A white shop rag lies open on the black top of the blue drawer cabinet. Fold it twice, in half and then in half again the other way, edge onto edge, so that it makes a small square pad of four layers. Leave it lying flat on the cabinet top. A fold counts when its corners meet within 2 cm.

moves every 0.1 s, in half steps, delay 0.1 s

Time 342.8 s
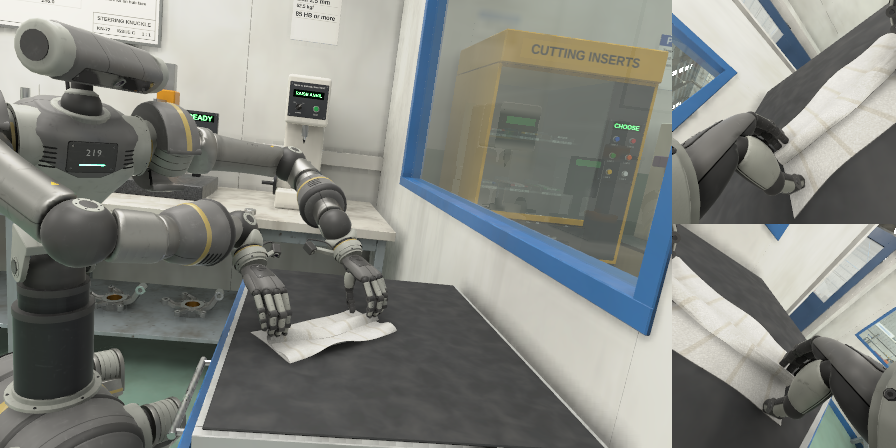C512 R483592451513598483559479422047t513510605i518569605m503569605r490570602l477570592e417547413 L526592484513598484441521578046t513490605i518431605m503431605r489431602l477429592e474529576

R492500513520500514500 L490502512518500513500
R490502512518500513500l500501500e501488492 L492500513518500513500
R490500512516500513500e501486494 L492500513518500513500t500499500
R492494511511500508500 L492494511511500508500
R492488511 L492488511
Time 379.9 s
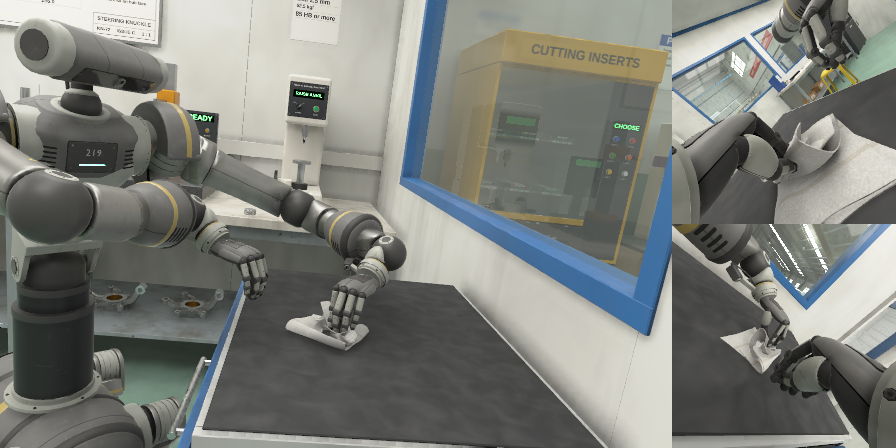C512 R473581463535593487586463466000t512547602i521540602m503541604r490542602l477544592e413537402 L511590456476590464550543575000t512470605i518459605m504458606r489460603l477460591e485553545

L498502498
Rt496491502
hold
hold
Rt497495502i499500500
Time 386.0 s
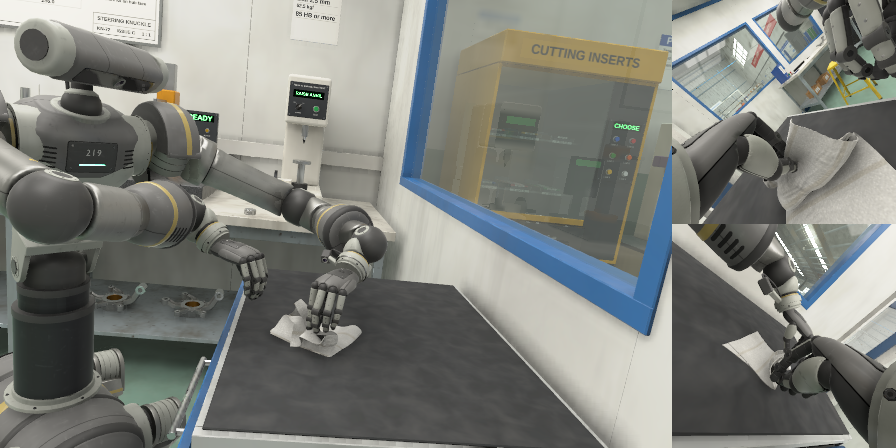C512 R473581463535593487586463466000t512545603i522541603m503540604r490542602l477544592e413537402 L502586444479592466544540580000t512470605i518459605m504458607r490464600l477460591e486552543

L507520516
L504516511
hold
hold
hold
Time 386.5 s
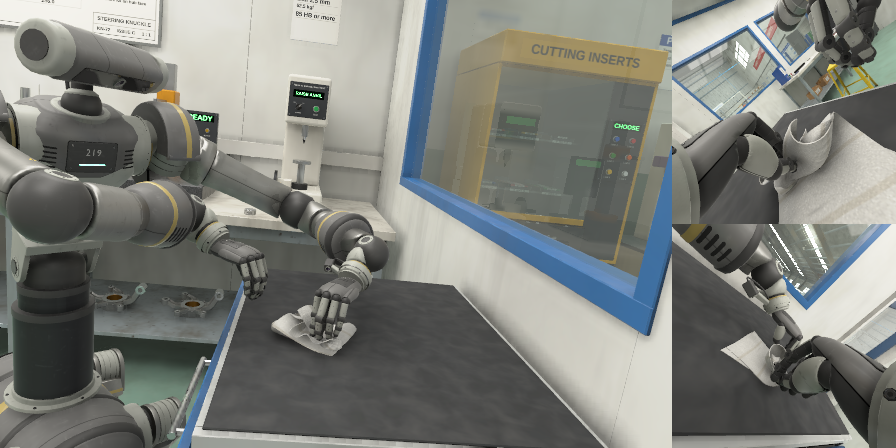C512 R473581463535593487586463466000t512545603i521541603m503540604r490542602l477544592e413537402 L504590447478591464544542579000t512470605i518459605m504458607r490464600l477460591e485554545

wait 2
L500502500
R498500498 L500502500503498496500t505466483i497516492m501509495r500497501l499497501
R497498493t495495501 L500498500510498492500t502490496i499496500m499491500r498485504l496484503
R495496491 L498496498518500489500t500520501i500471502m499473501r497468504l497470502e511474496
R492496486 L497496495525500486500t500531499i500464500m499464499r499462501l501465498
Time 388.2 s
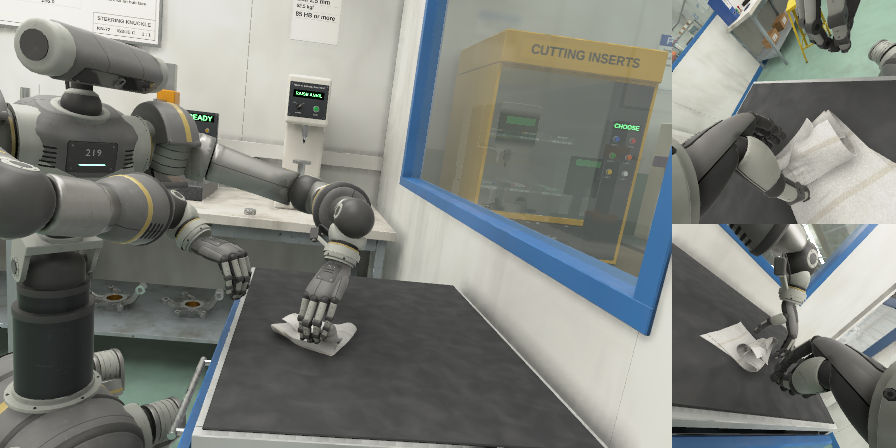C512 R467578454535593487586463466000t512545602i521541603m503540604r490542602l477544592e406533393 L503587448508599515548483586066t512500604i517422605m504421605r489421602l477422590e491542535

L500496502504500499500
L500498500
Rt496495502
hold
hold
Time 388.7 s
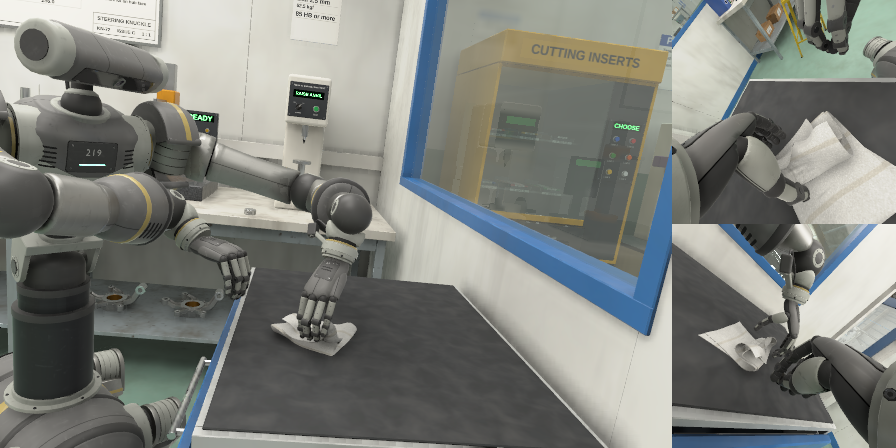C512 R466578453535593487586463466000t512544603i521541603m503540604r490542602l477544592e406533392 L503586449510598519547479586066t512500604i517422605m504421605r489421602l477422590e491541534

Rt495492502i500501500 L484500497511500494500
L467500494522498488500
L458504497527498485500e506484468
R498500500 L459510503527500485500
L470510509527500485500
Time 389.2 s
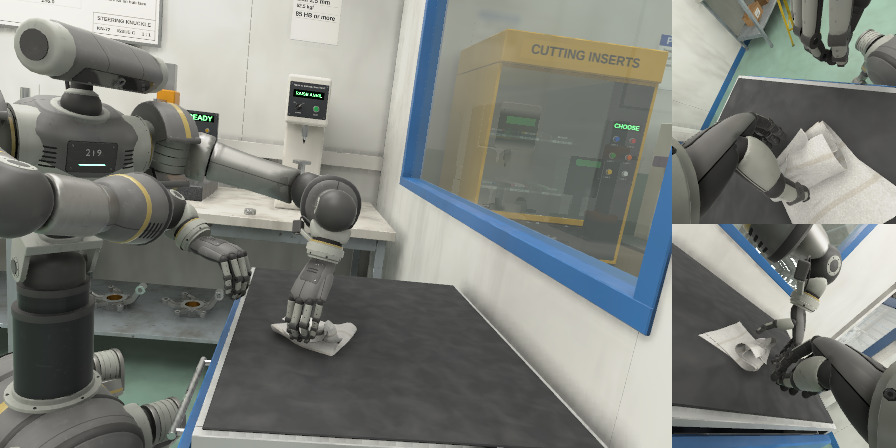C512 R466578453535593487586463466000t512544603i521542603m503540604r490542602l477544592e406533392 L498586448517593532544464582066t512500604i517422605m504421605r489421602l477422590e492539529

L483508513527500485500
L498502514516500491500
L503498515
L504490513502500500500
L503486507
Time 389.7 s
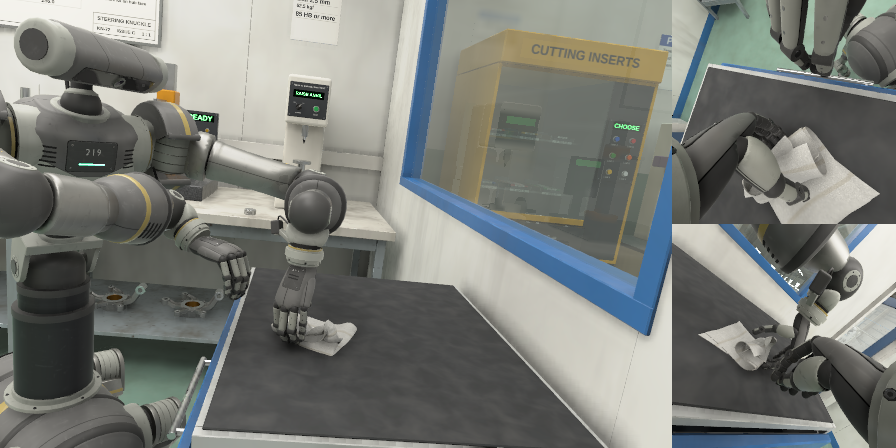C512 R466578453535593487586463466000t512544603i521542603m503540604r490542602l477544592e405533392 L494587452526584547540446574066t512500604i517422605m504421605r489421602l477422590e493538525

L503482505
L505482507
Rt496493502 L506484509
L508488510
L512490510
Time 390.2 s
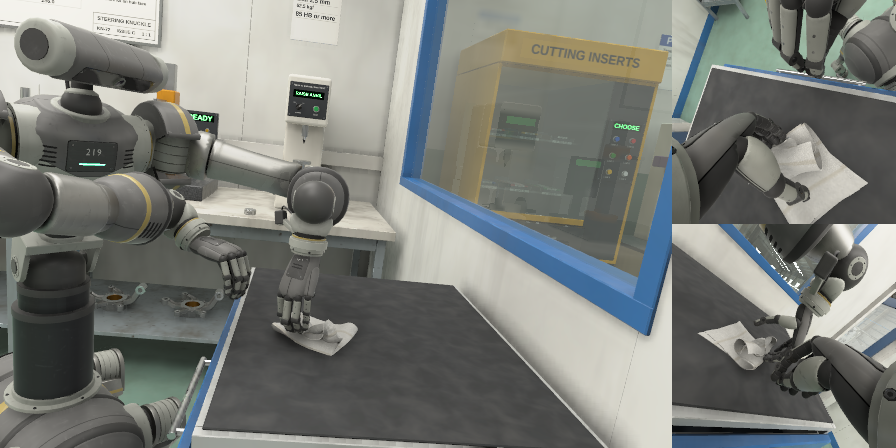C512 R466578453535593487586463466000t512544603i521542603m503540604r490542602l477544592e405533392 L495583454526584548540446574066t512500604i517422605m504421605r489421602l477422590e493536527

L512494510
L507496507
hold
Rt495492502 L500500500
hold
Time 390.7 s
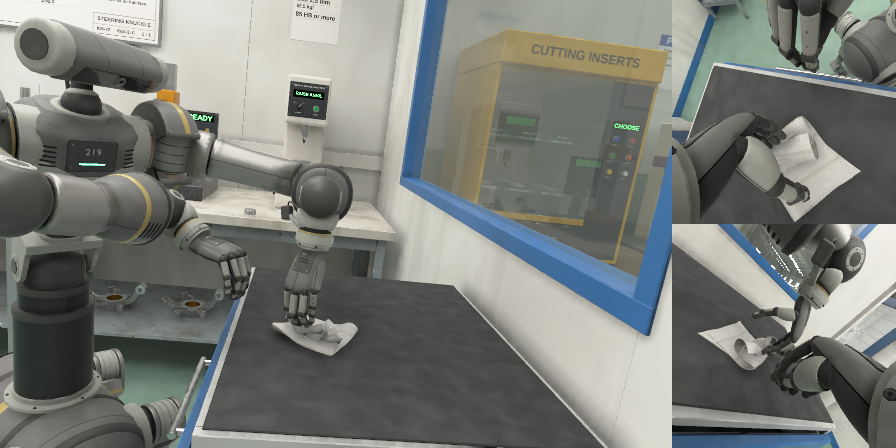C512 R466578453535593487586463466000t512544603i521542603m503540604r490542602l477544592e405533392 L497581456526584548540446574066t512500604i517422605m504421605r489421602l477422590e493535529

hold
hold
hold
hold
Ri501500501
Rm500502501
Ri501500500
Rt495492502i500501500
Rt495491502
Rt495492502i500501500
hold
hold
hold
hold
hold
hold
hold
hold
Ri499500500
hold
hold
Rm499502501
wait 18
Ri501500500
hold
hold
hold
Ri499500500
hold
hold
hold
hold
hold
hold
hold
hold
hold
hold
hold
hold
hold
hold
hold
hold
hold
L499498492
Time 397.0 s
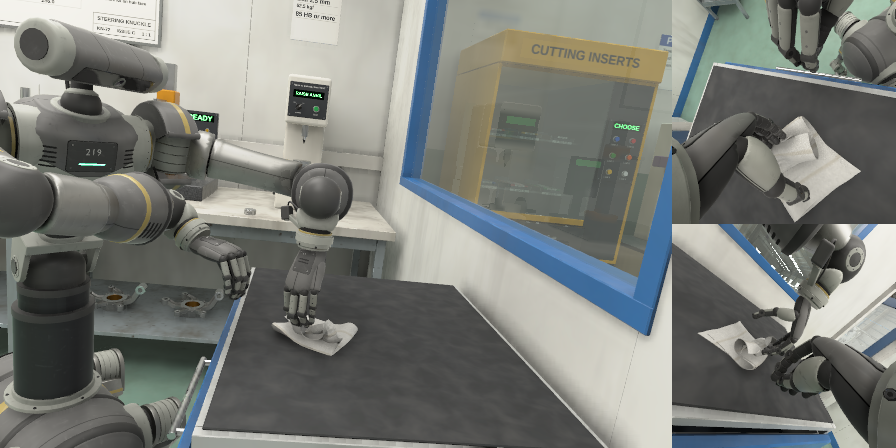C512 R466578453535593487586463466000t512543603i521542603m502540604r490542602l477544592e405533392 L497581456526584548540446574066t512500604i517422605m504421605r489421602l477422590e493535529

L502494480
L508494467
L520498459
L532502455
L540506458
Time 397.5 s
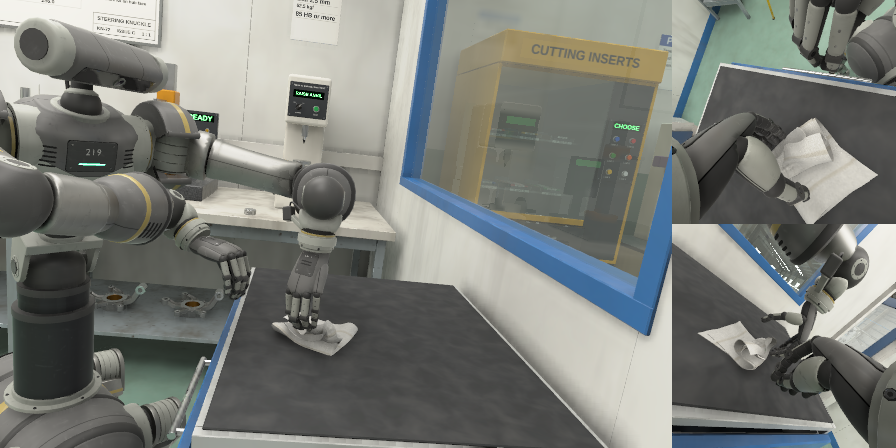C512 R466578453535593487586463466000t512543603i521542603m502540604r490542602l477544592e405533392 L499580450526584548540446574066t512500604i517422605m504421605r489421602l477422590e493535522

L540510469
L534510478e499496473
L524508488
L513506496
L504502499
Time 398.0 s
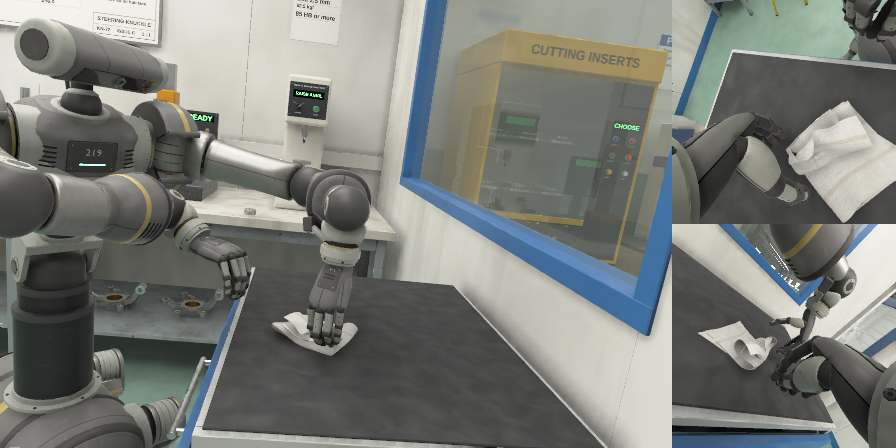C512 R466578453535593487586463466000t512543603i521542603m502540604r490542602l477544592e406533392 L509582442526584548540445574066t512500604i517422605m504421605r489421602l477422590e493535513

hold
hold
hold
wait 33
L500502502487500506500t500495500i500504500m500504500r500503500l500504501
L497504506475500514500t500492500i500507500m500507500r500506500l500507501
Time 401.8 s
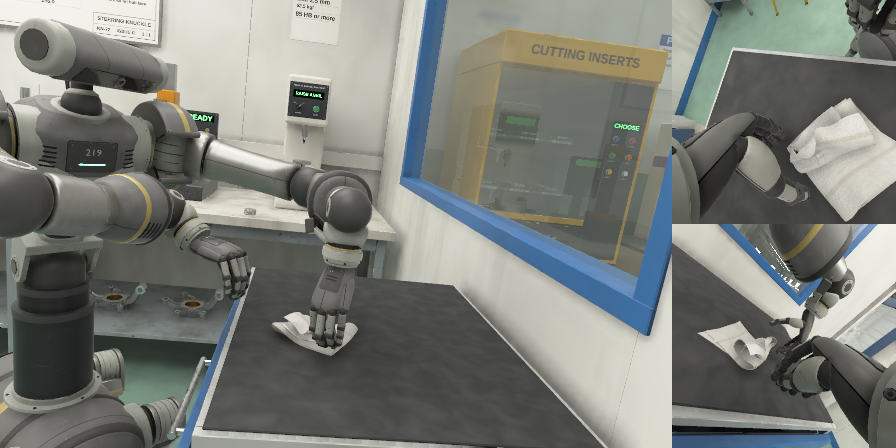C512 R466578453535593487586463466000t512543603i521542603m502540604r490542602l477544592e406533392 L509583442524586545541449576065t512500604i517422605m504422605r489422602l477422591e493536514

L498506510471500515500t500489500i500510500m500510500r500509500l500510501
L497506508471500515500t500488500i500511500m500511500r500511500l499509500
L497508506473500515500t500488500i500511500m500512500r500511500l499507499
L499508506473500515500t500499500i500502500m500502500r500506500l499502499
L499508508471500515500t501491499i500505500m500502500r500506500l500502499
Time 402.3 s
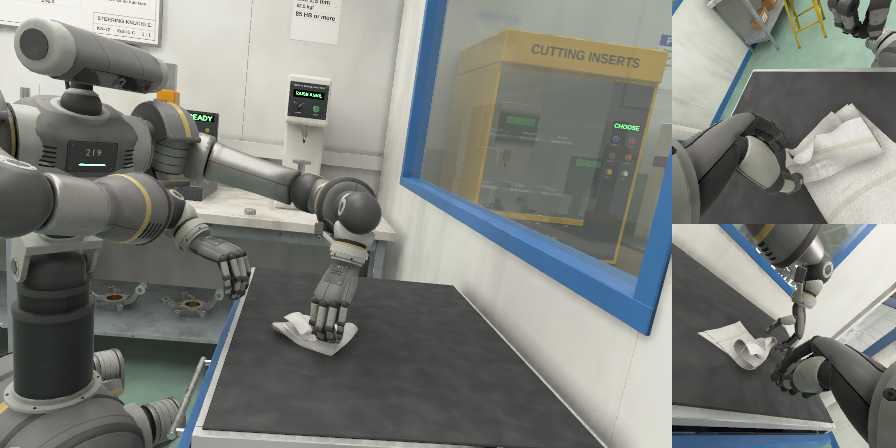C512 R466578453535593487586463466000t512543603i521542603m502540604r490542602l477544592e405533392 L508585443512597522546474585036t512485604i517436605m504436605r489435603l477436592e492540524

L499508508473500514500t500501500i500501500m500501500r500502500l500500499
L501504504484500509500t500497500i500505500m500505500r500504500l500503500
L500502500t500498501m500505500
Rt496492502 Lt501490498i500506499m500502499
Lt502478494i500511497m500505498r500505500l500505500
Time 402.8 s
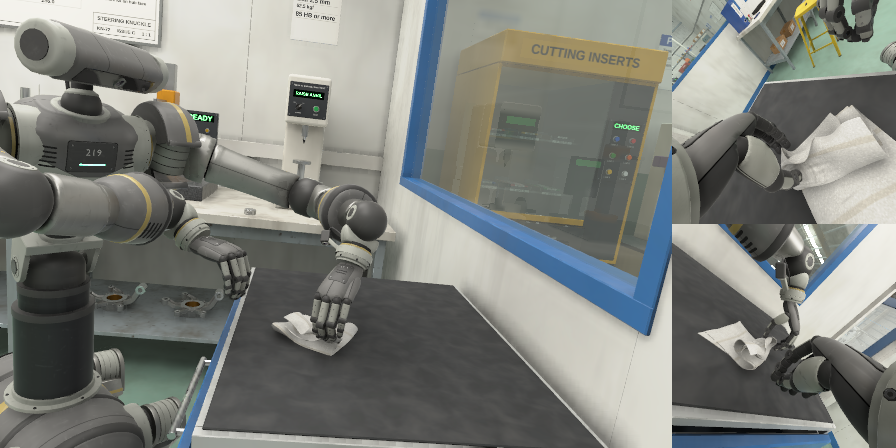C512 R466578453535593487586463466000t512543603i521542603m502540604r490542602l477544592e406533392 L508586444504600507547492588029t513482604i517440605m504440605r489440603l477438592e491544531

Lt499500500i500502500m500502500r500504500l500503500
Lt499502502i500502501m500503501r500506500l500505500
Lt499505503i500500501m500502501r500506500l500505500
Li500503500m500504500r500506500l500505500
Lt500496500i500504500m500505500r500506500l500505500
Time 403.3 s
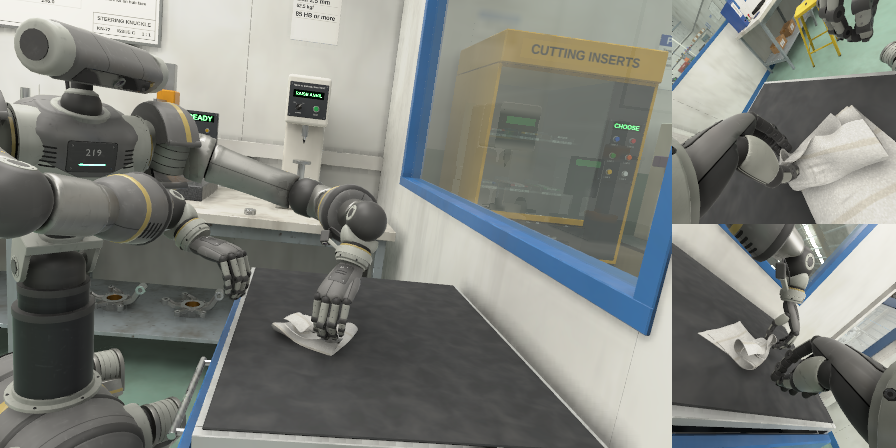C512 R466578453535593487586463466000t512543603i521542603m502540604r490542602l477544592e406533392 L508586444504600507547492588018t513475604i517446605m504444605r489447603l477445592e491544531

Lt500496500r500506500l500505500
Lt500496500i500504500m500504500r500506499l500505500
Lt500496500i500505500m500505500r500506499l500505500
Lt500496500r500506500l500505500
Lt500495500i500505500m500504500r500505500l500505500
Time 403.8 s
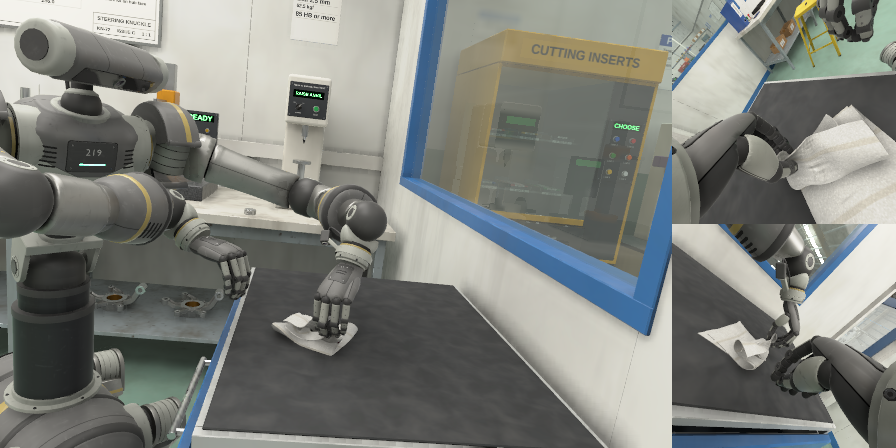C512 R466578453535593487586463466000t512543603i521542603m502540604r490542602l477544592e406533392 L508586444504600507547492588007t513470605i517451605m504451605r489456602l477452592e491544531

Lt500495500i500505500m500505500r500505500l500505500
Lt500495500i500505500l500505500
Lt500494500i500506499m500505500l500504500
Lt500492499i500507498m500505500l500503500
Lt500494499i500507498m500506500
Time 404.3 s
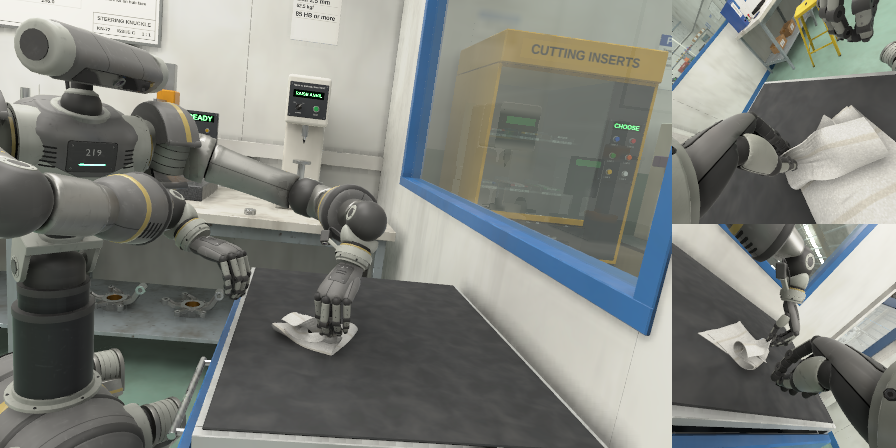C512 R466578453535593487586463466000t512543603i521542603m502540604r490542602l477544592e406533392 L508586444504600507547492588001t513468606i518455606m503455606r489462602l477459592e491544531

Lt500494498i500504499
Lt502478492i499511496m500506496
Lt504464484i498518492m501509494
Lt506456476i497523488m501512492
hold
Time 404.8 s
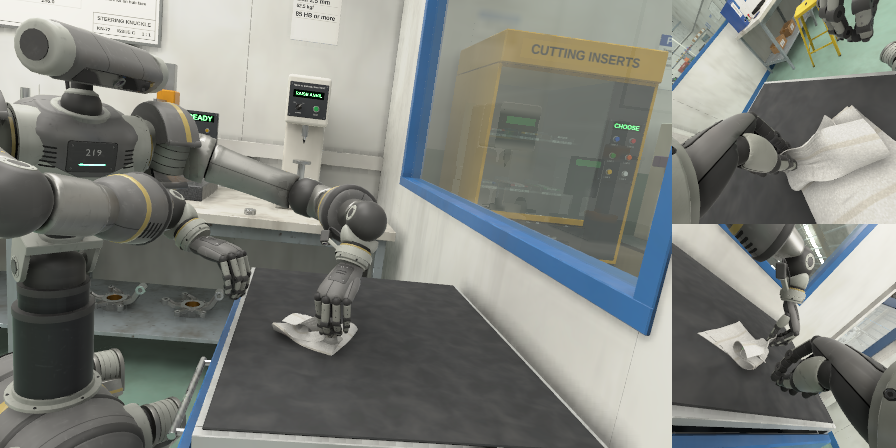C512 R466578453535593487586463466000t512543603i521542603m502540604r490542602l477544592e406533392 L508586444504600507547492588000t512467606i518455606m503456607r489462602l477460592e491544531

hold
L502498500
L503492505493500503500
L505486507486500508500
L508482514480500511500
L511480518478500512500e496498536
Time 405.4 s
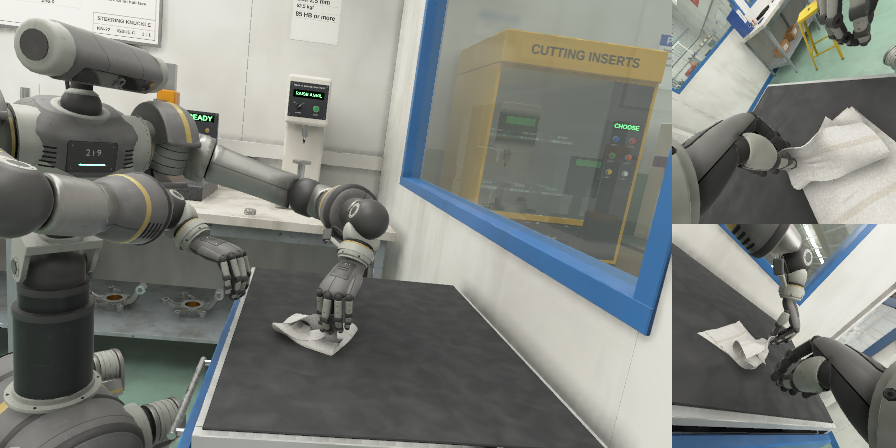C512 R466578453535593487586463466000t512543603i521542603m502540604r490542602l477544592e406533392 L508584444501600502547497588000t513466606i518455606m505455607r489462602l477460592e491544533

L512480522476500512500
L514484523476498512500
L514488525478500512500
L512492522482500511500
L508498514489500506500
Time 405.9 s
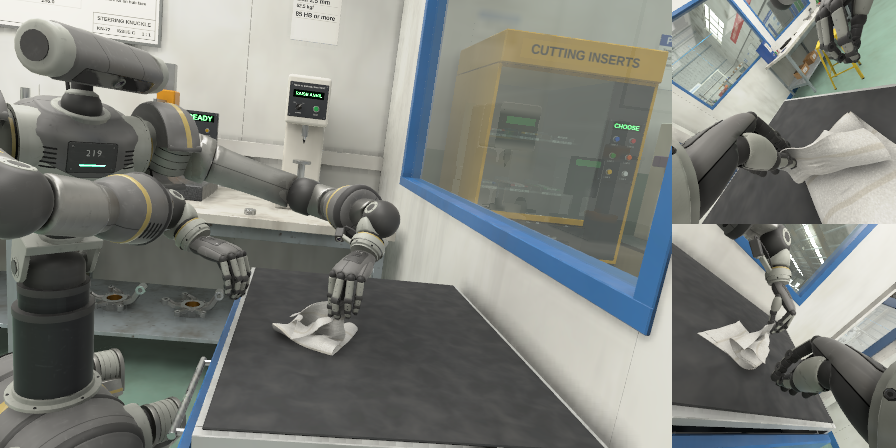C512 R466578453535593487586463466000t512543603i521542603m502540604r490542602l477544592e406533392 L511580449490598480546522586000t513466606i518454606m505455607r489462602l477460592e489545543

L503500505495500503500
hold
hold
hold
hold
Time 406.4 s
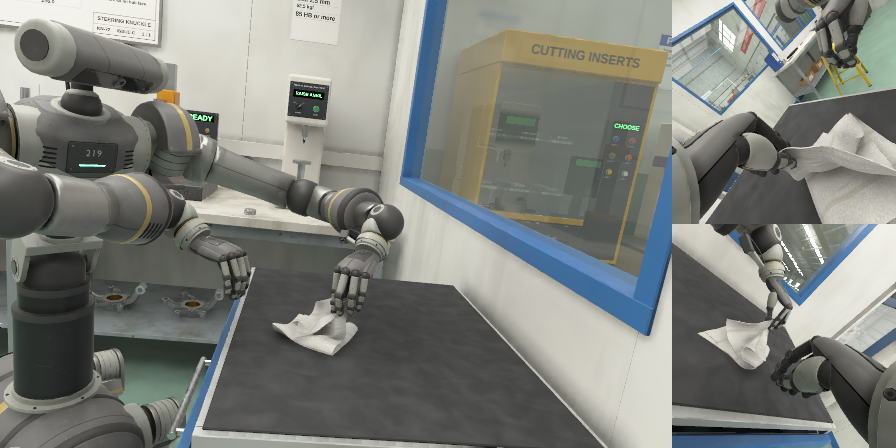C512 R466578453535593487586463466000t512543603i521542603m502540604r490542602l477544592e406533392 L512579451487596475545528585000t513466606i518454606m505455607r489462602l477460592e488546544

hold
L498502498
hold
hold
hold
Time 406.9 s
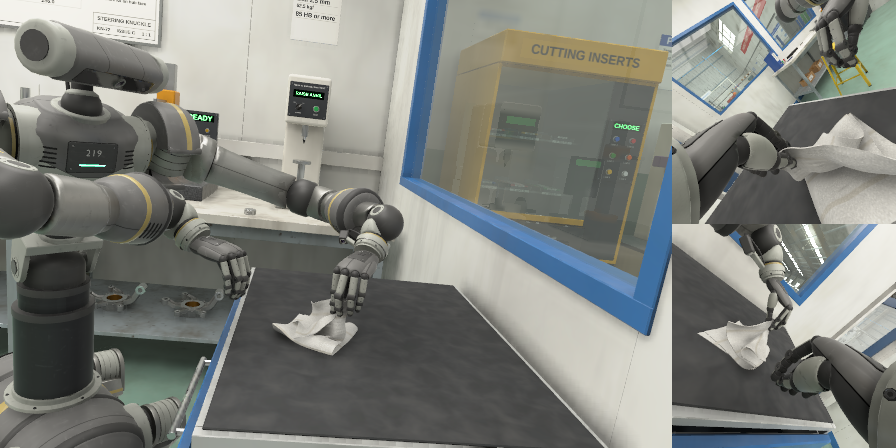C512 R466578453535593487586463466000t512543603i521542603m502540604r490542602l477544592e406533392 L512579451487596475545528585000t513466606i518454606m505455607r489462602l477460592e488546544

hold
hold
hold
hold
hold
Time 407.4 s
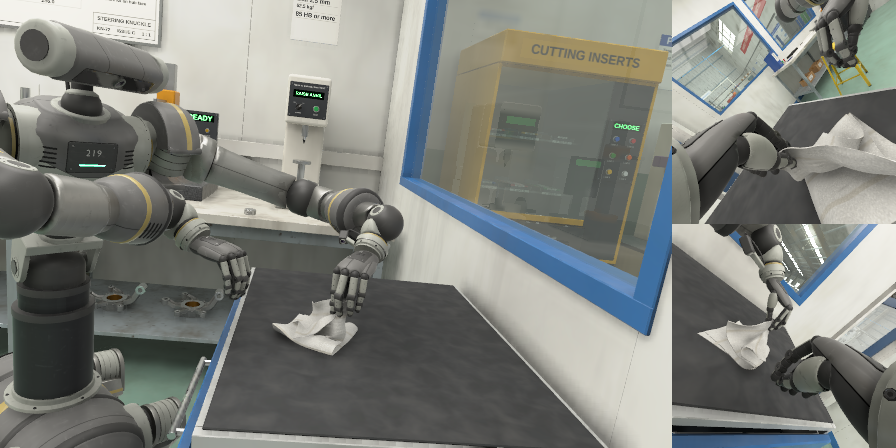C512 R466578453535593487586463466000t512543603i521542603m502540604r490542602l477544592e406533392 L512579451487596475545528585000t513466606i518454606m505455607r489462602l477460592e488546544

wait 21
Rm499503501
hold
hold
Rt497492501
hold
hold
Rt497496501i500498499m500501501 L506498509495500503500
L513498519488500508500
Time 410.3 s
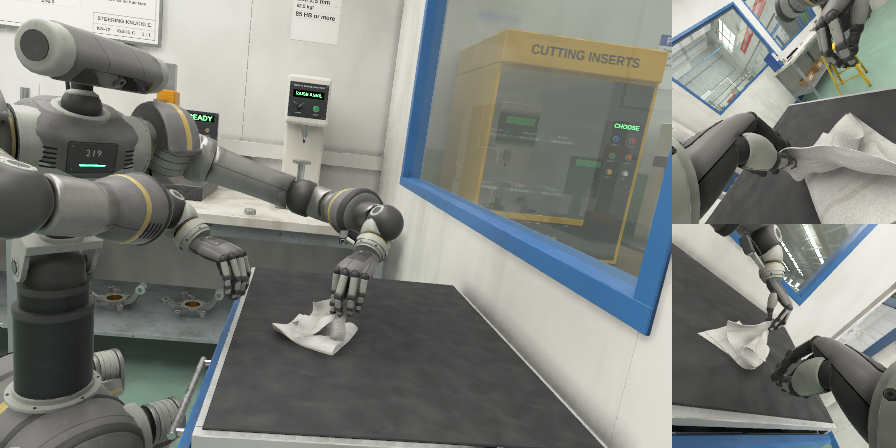C512 R466578453535593487586463466000t512543602i521542603m502540604r490542602l477544592e406533392 L512579451487596475545528585000t513466606i518454606m505455607r489462602l477460592e488546544

L518504526484500509500
Rt497496501 L517510527484500507500
L515516527484500507500
L515520527484500509500
L514522525486500508500
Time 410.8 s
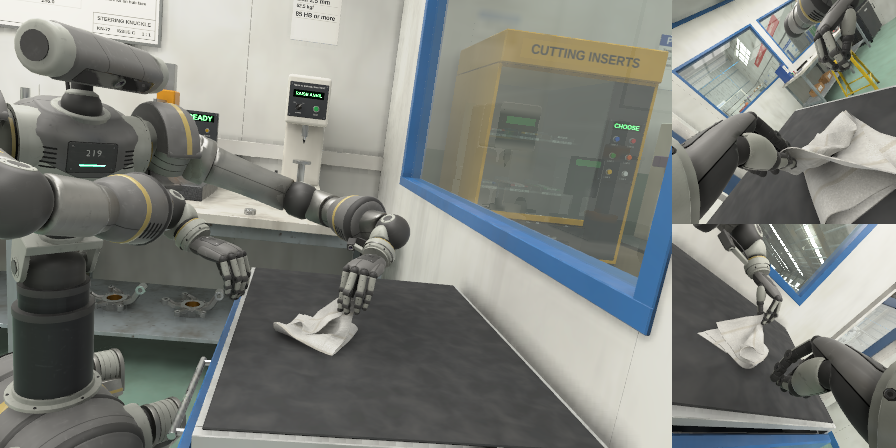C512 R466578453535593487586463466000t512543602i522541602m502540605r490542602l477544592e406533392 L516581457480591463543542580000t513466606i518454607m505455607r489462602l477460592e486549548

L509522518491500505500
Ri499499500 L505514509496500501500
hold
hold
hold
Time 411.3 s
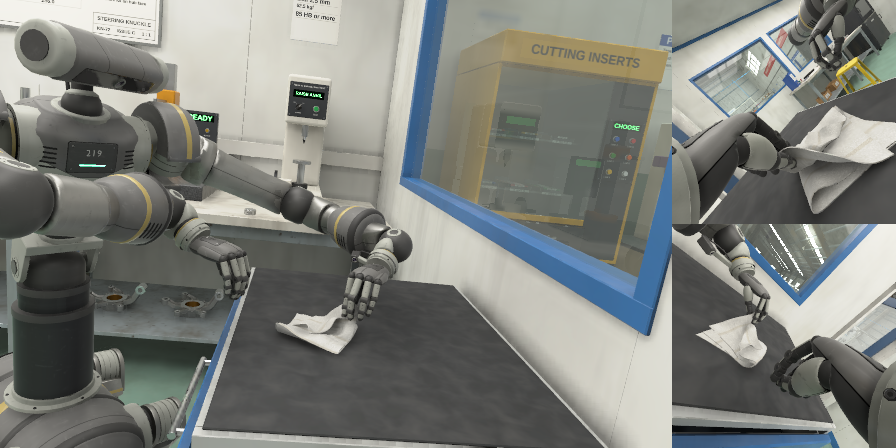C512 R466578453535593487586463466000t512543602i521540603m502540605r490542602l477544592e406533392 L518585461477587456541550576000t513466606i518454607m505455607r489462602l477460592e484552549

L499504508498496502500
L499510516497492504500
L498514520496490501500
L498514520496490501500
L499512518495490503500
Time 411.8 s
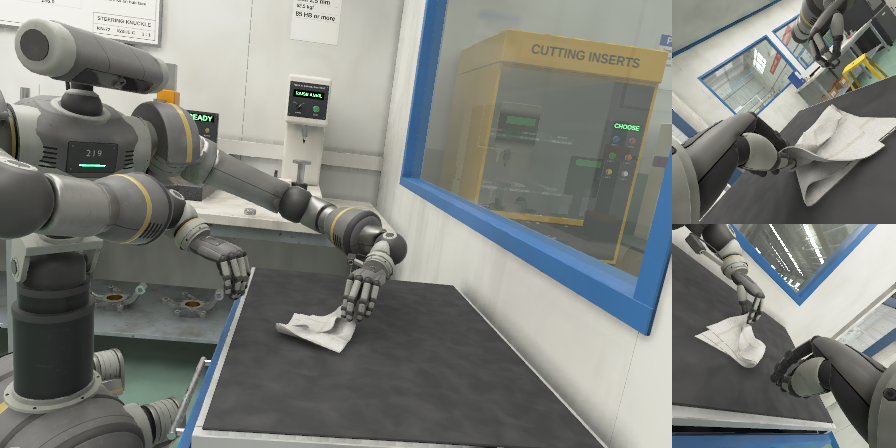C512 R466578453535593487586463466000t512543602i521540603m502540605r490542602l477544592e406533392 L518587464478585452535553578000t513466606i518454607m505455607r489462602l477460592e482552554

L499510516496490501500
L500508510
hold
hold
hold
L493488495506496499500
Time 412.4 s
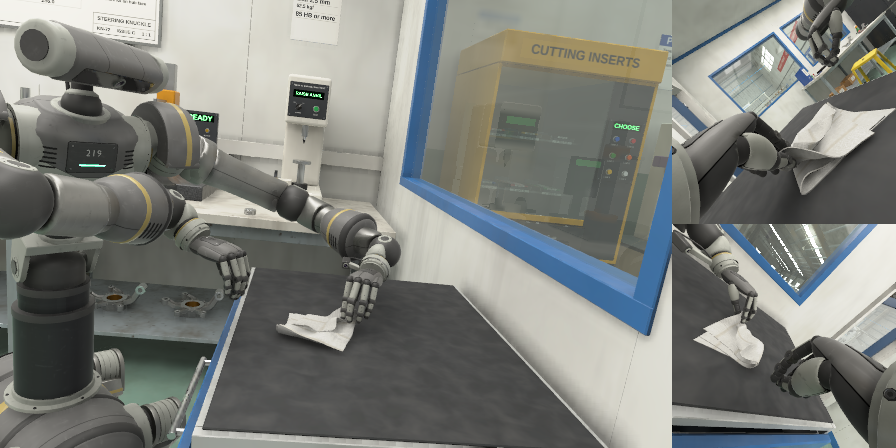C512 R466578453535593487586463466000t512543602i521540603m502540605r490542602l477544592e406533392 L518589467480584449531554578000t513466606i518454607m505455607r489462602l477460592e480552557

L488474490511492496500e503468517
R500500500 L485462483515492495500
L482456476521492494500
L479454468524490492500
L479454460524490492500
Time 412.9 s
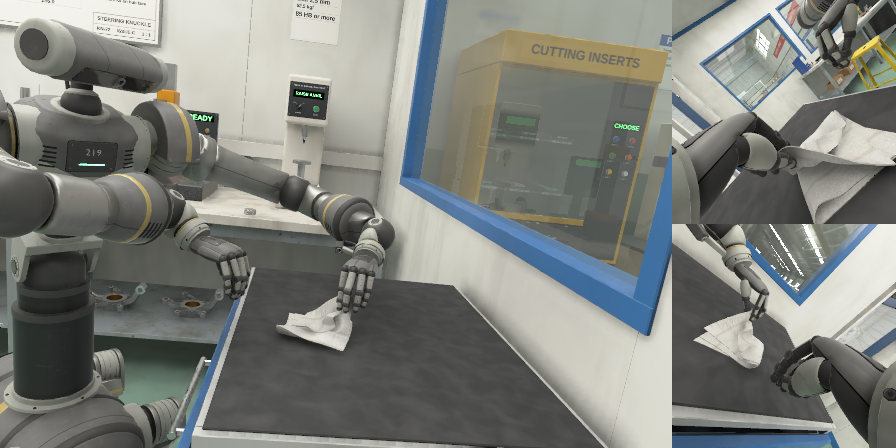C512 R466578453535593487586463466000t512543602i521540603m502540605r490542602l477544592e406533392 L515582463486590459528543586000t513466606i518454607m505455607r489462602l477460592e482545560

L479462456526494492500
L483472456525496494500
L491482468519496495500
L495490481511498496500
L497496491
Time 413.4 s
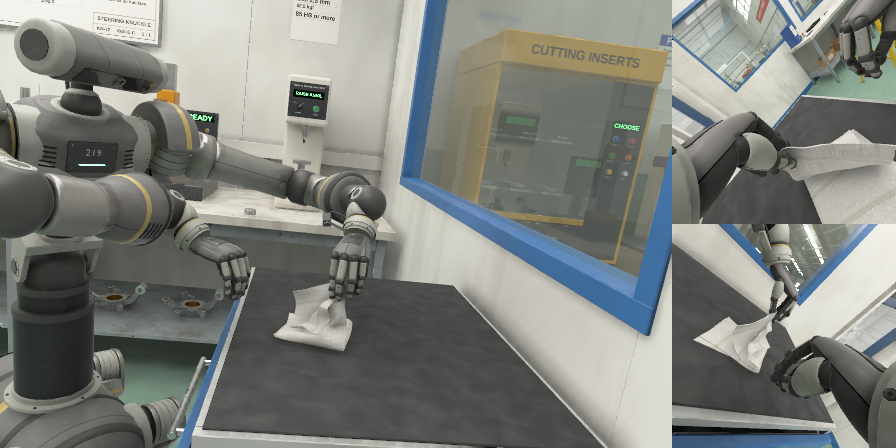C512 R466578453535593487586463466000t512543602i521540603m502540605r490542602l477544592e406533392 L510573453495598480525521595000t513466606i518454607m505455607r489462602l477460592e487540552

L499498496502500500500
hold
hold
hold
hold
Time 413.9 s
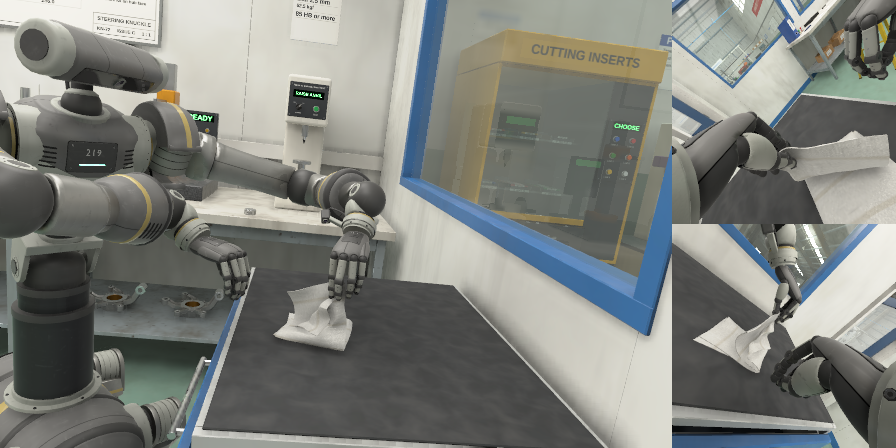C512 R466578453535593487586463466000t512543602i521540603m502540605r490542602l477544592e406533392 L510572452495598482525519595000t513466606i518454607m505455607r489462602l477460592e487540551

hold
L502502502
hold
Rm500501500
hold
hold
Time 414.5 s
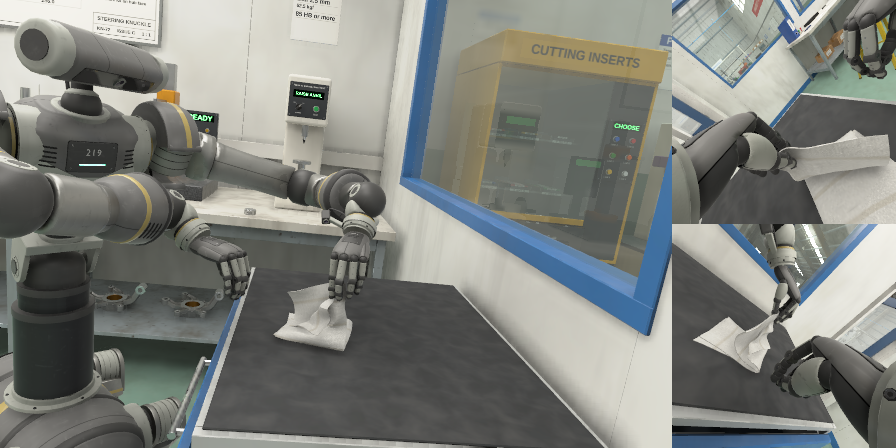C512 R466578453535593487586463466000t512543602i521540603m502540604r490542602l477544592e406533392 L510573452495598482525519595000t513466606i518454607m505455607r489462602l477460592e487540551

hold
hold
hold
L497494491506500499500
L495486483511498496500
Rt496496501 L494484479515496495500
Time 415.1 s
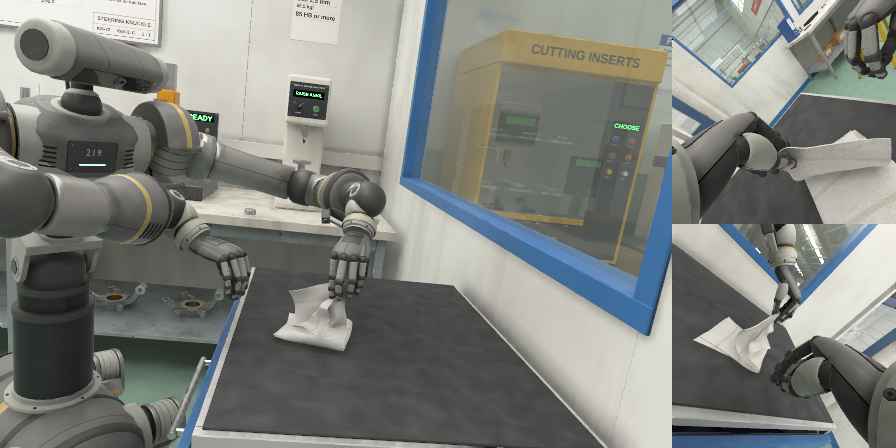C512 R466578453535593487586463466000t512543602i521540603m502540604r490542602l477544592e406533392 L510572452495598483525517595000t513466606i518454606m505455607r489462602l477460592e487540550

L492484478517496495500
L495488483515496497500
L496494487511498498500
hold
hold
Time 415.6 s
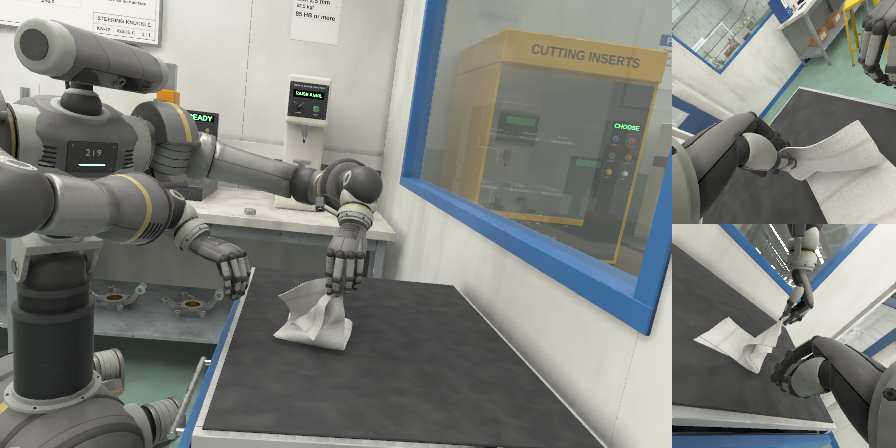C512 R466578453535593487586463466000t512543602i521540603m502540604r490542602l477544592e406533392 L509569447499600496522504597000t513466606i518454606m505455607r489462602l477460592e490538543

hold
hold
hold
hold
R506500489500496500500t496494501i500498499m500503501r500501500l500501500
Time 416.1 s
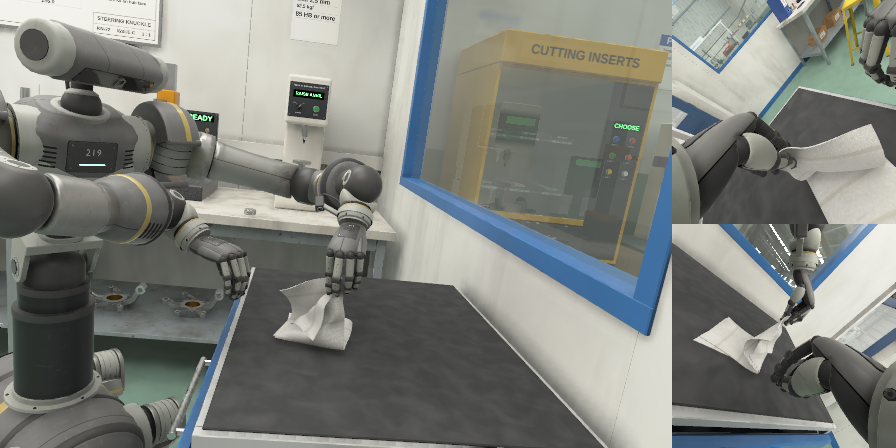C512 R466578453535593487586463466000t512543602i521540603m502540604r490542602l477544592e406533392 L509569447500600497522503597000t513466606i518454606m505455607r489462602l477460592e490538542

R515500474500488502500t496485503i501505501m499510502r499507501l499507501 L502500502496500501500
R530500455499478504500t496474503i502518502m498520502r499516501l499516501 L502500502493500503500
R545502443501470504500t497473503i500521501m498525502r500518500l499519500 L501502504491500503500
R554506438501466504500t499478500i499520500m500514499r500518499l500514500 L501502504489500502500
R559510443499466504500t501489499i498512500m502509499l501508499 L503502507489500502500
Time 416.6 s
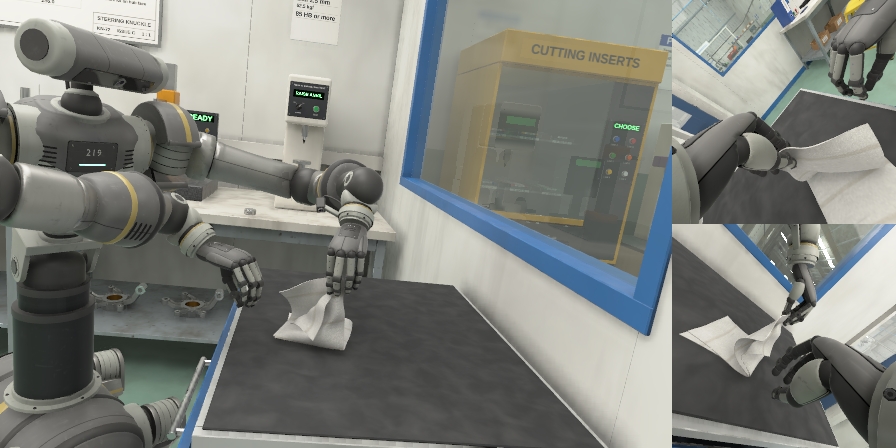C512 R473578445534594492591465479020t509523605i523554604m501557606r489555603l476557593e398529385 L509569447498600492522508597000t513466606i518454606m505455607r489462602l477460592e489539544

R561512454499464504500t502495499l501506499 L503500507489500502500
R561516464501464504500i498502501r500502500 L503500505489500502500
R559518476501466504500 L503502505489500502500
R557518488501466504500t501500500i498500500 L503502507489500502500
R551516501501470504500t501500500i498500500 L503502507489500502500
